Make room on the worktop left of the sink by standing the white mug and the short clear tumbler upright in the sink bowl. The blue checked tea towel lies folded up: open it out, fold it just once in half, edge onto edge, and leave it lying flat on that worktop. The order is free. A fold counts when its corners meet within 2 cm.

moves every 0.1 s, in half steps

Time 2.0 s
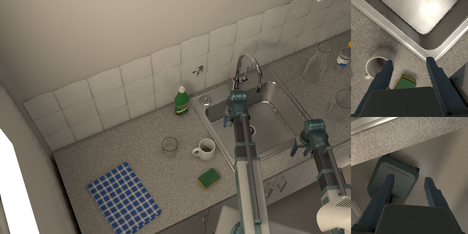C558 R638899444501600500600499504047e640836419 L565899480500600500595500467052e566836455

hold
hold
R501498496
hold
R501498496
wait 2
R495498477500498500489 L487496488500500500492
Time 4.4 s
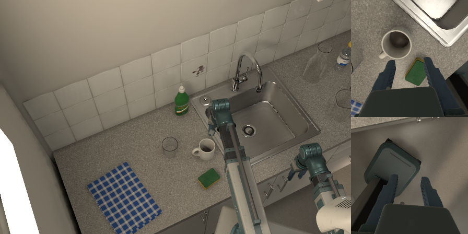C558 R629899417500600500598500519036e634836392 L546899469499600500595500468044e551836444

L501498498500500500500
hold
hold
R501502496 L501500498
R502512497e501514498 L501512498e500514500
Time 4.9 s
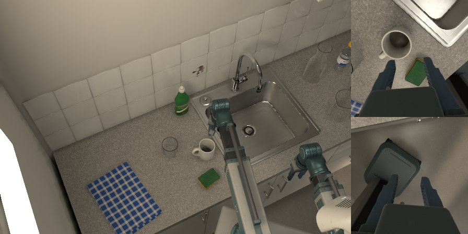C558 R629900417500600500598500519036e634836392 L546900469500600500595500468044e551836445

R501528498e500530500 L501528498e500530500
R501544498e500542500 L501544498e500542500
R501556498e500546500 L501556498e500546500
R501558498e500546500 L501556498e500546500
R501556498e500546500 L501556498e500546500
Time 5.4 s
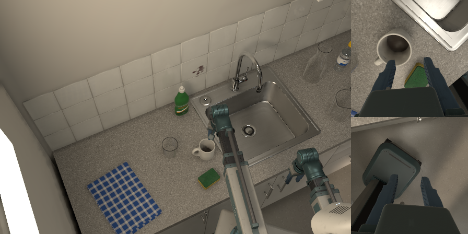C558 R629911417500600500598500519036e634847392 L546911470500600500595500468044e551847445

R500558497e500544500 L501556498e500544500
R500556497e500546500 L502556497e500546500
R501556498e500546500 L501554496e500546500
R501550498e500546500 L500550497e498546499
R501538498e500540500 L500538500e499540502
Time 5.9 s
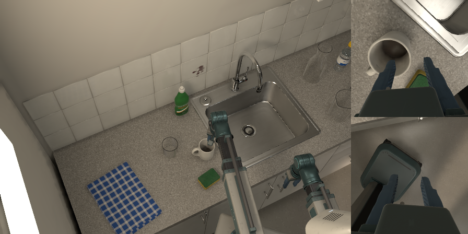C558 R629923417500600500598500519036e634859392 L546923469500600500595500468044e551859444

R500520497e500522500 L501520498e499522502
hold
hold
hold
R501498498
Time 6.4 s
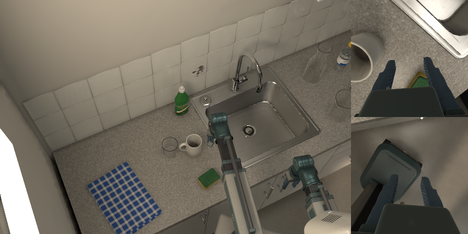C558 R629925417500600500598500519036e634862392 L546925469500600500595500468044e551862444

L497498500
L470498515
L437498529
L431498531
L445498525
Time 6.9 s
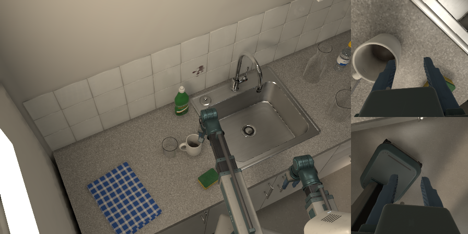C558 R629925417500600500598500519036e634862392 L535925475500600500595500468044e543862450

L469496512500500500500
hold
hold
hold
L501498498
R501506498e500510500 L501506498e500510500
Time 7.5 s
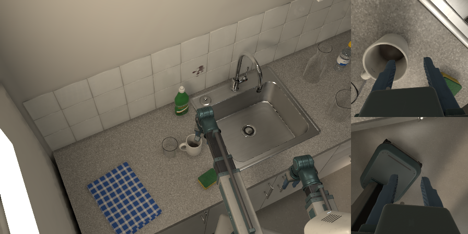C558 R629925417500600500598500519036e634862392 L532925476500600500595500468044e539862452

R501522498e500526500 L501522498e500526500
R501540498e500538500 L501540498e500538500
R501550498e500546500 L501548498e500546500
R501550498e500546500 L501548498e500546500
R501542498e500544500 L501542498e500544500
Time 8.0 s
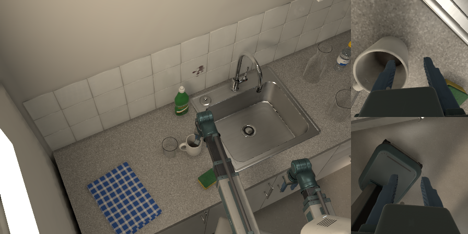C558 R629935417500600500598500519036e634872392 L532935476500600500595500468044e539872452

R501528498e500530500 L501528498e500530500
hold
hold
hold
hold
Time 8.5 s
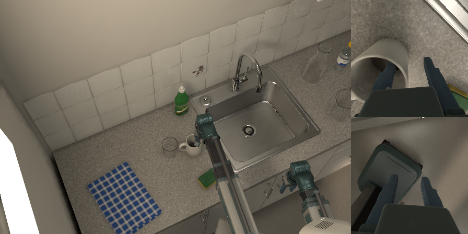C558 R629938417500600500598500519036e634876392 L532938476500600500595500468044e539876452

L501496498500500500460
L501496498500500500460
L500498497500500500460
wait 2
L501498498500500500464
hold
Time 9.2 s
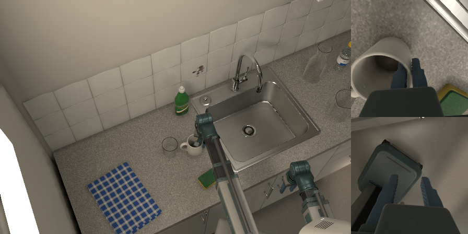C558 R629938417500600500598500519036e634875392 L532938476500600500595500468007e539875452

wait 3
L503498500
hold
hold
R501496498 L503494500
R501486498e500488500 L503486500e496488502
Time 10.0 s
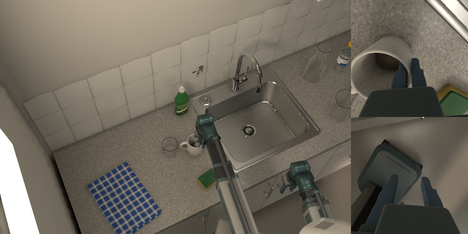C558 R629938417500600500598500519036e634875392 L532938476499600500595501468006e540875452

R501470498e500472500 L501470498e496472502
R500454497e500460500 L500454497e500460500
R500442497e500454500 L500440497e502454497
R501436498e500452500 L501434498e502452497
R501438498e500454500 L501436498502500501500e502454497
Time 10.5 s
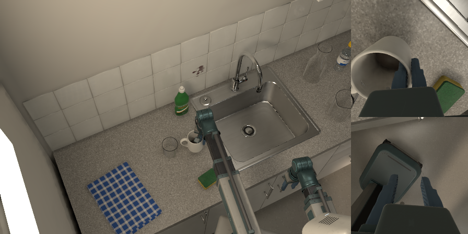C558 R629928417500600500598500519036e634865392 L532928476500600499595499468006e539865452

R502438497e500454500 L502436497e502454497
R501438496e500454500 L501436496e501454498
R501438498e500454500 L501436498e500454500
R501440498e500454500 L501436498e502454501
R501442498e500454500 L501438498e502454501
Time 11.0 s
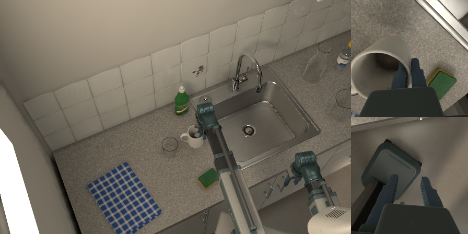C558 R629916417500600500598500519036e634853392 L532916476500600500595500468006e539853452

R502450497e500454500 L500446497e501454498
R500464497e500466500 L500460497e500466500
hold
R501498498
hold
